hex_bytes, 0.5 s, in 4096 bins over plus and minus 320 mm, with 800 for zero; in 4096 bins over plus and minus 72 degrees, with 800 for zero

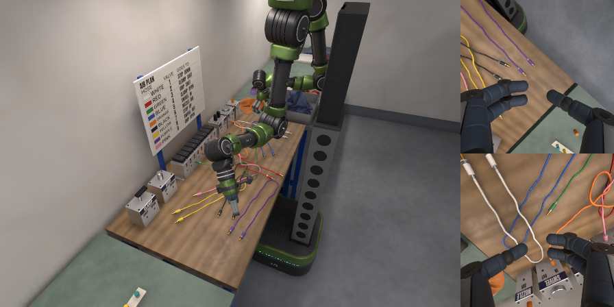R 163 807 1432, -15 99 -5, -70 -14 -69, 26, tips 0 -22 130, 12 21 131, -12 21 131. L -1 739 616, 17 98 4, 18 1 -98, 26, tips 0 22 129, 12 -21 130, -12 -21 130. Base. Camera 969, -2 62 78, 100 3 0

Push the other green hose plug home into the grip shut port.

92F907A438387ACB80CA1800800800800800800800800800800800800800800800CB6800800800800800800800800800800800800
